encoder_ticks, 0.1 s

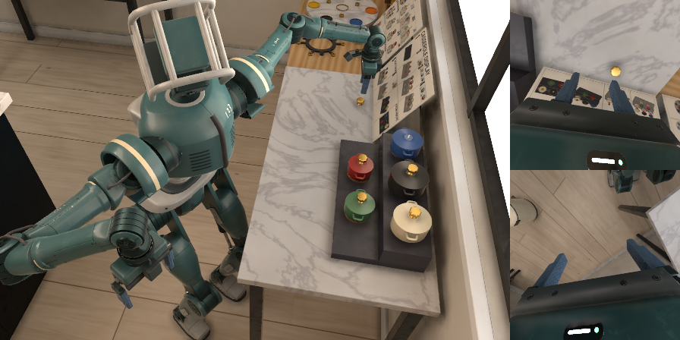R joints 53 92 -20 126 -68 115 -140, 275 -381 325, 0 0 -100, 0 100 0, 110. L joints 71 106 -84 67 100 -81 -8, 204 735 149, 0 -1 -100, -52 85 -1, 56. Torso joints 404. Base. Camera 737 -598 1216, -41 52 -75, 78 63 1
2655,3096,1818,3484,1276,3360,454,110,2853,3254,1092,2810,3189,1128,1956,56,404,0,0,2048

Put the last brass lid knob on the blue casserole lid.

2655,3095,1818,3484,1276,3361,455,110,2845,3208,1029,2680,3235,1176,1922,56,404,0,0,2048
